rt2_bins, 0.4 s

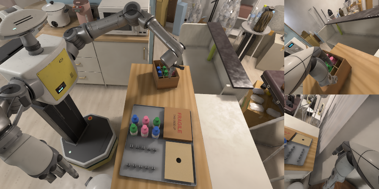R 475 -408 430, 0 0 -100, 98 -20 0, 71, tips 9 -10 133, 17 108 136, 6 47 81, -11 43 72. L 698 348 163, 1 0 -100, -7 -100 -1, 23, tips 14 -24 134, 17 -78 136, 7 -47 80, -11 -43 71. Base. Camera 737 -447 900, -19 59 -78, 95 30 0

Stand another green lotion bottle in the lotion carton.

0 128 128 128 128 128 128 78 128 128 128 128 128 128 128 128 128 128 128 128 124 52 124 129 128 86 198 128 128 128 128 128 128 128 128 128 128 128 128 128 128 128
